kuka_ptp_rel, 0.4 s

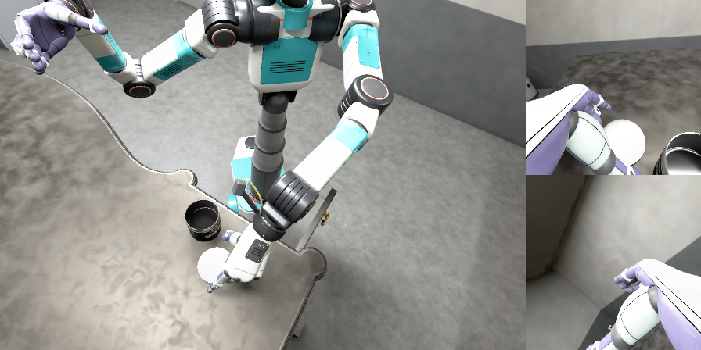R joints -14 48 83 128 92 -61 80, 309 -475 1359, 75 66 7, 64 -75 13, 93, tips 15 -10 122, 21 103 119, 4 105 123, -13 105 119, -28 101 98. L joints 88 -12 -84 41 -91 45 -143, 623 -286 1045, -24 -48 -84, -91 41 3, 61, tips 15 7 122, 16 -101 119, 6 -36 87, -9 -31 78, -18 -32 70. Torso joints 430. Camera 796 -270 1630, -53 17 -83, 21 98 7

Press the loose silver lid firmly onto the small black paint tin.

L: PTP_REL {A1 -0.56, A2 -0.49, A3 -0.22, A4 -0.57, A5 -0.19, A6 -0.52, A7 -0.18}
